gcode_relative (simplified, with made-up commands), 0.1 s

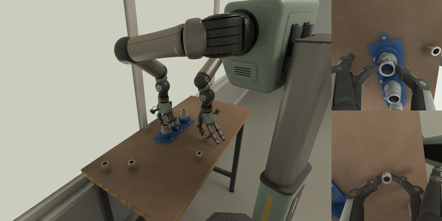R 298 -4 43, -2 0 -100, -100 0 2, 21, tips 0 -20 145, 23 101 131, 0 18 147, -23 98 133. L 485 134 85, -2 1 -100, 100 1 -2, 32, tips 0 26 145, 23 -79 145, 0 -23 146, -23 -87 141. Base. Camera -272 716 645, 71 -55 -44, -63 -77 -5

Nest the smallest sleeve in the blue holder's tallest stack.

T1 G91 G1 X0.2 Y-0.1 Z1.3 A0.0 B0.0 C0.0 S5.6
T1 M100 (thumb) 0.0 2.7 -0.8
T1 M100 (index) 0.0 -0.7 1.6
T1 M100 (middle) 0.0 -6.2 -1.6
T1 M100 (ring) 0.0 -1.0 1.6
T2 G91 G1 X0.4 Y-0.2 Z-1.3 A0.0 B0.0 C0.0 S17.3
T2 M100 (thumb) 0.0 1.8 0.9
T2 M100 (middle) 0.0 -3.8 1.7
